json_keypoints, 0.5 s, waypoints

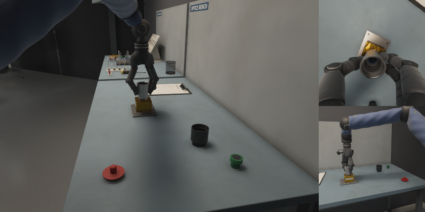R 681 -627 955, 0 0 -100, 70 -72 0, 40, tips 0 -32 176, 15 31 178, -15 30 178. Base. Camera -209 -893 1244, 91 19 -37, 21 -98 1
{"arm": {"points": [681.5, -626.6, 1075.5, 660.5, -605.3, 955.5, 702.1, -648.0, 955.5], "thumb": [0.0, -31.8, 176.3], "index": [15.2, 30.8, 177.9], "middle": [-15.2, 29.8, 177.6]}, "base": [0.0, 0.0, 0.000]}

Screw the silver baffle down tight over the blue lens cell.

{"arm": {"points": [681.1, -627.2, 1075.6, 648.2, -621.5, 955.6, 714.2, -633.7, 955.7], "thumb": [0.0, -34.8, 176.3], "index": [15.2, 35.3, 178.0], "middle": [-15.2, 34.1, 177.7]}}
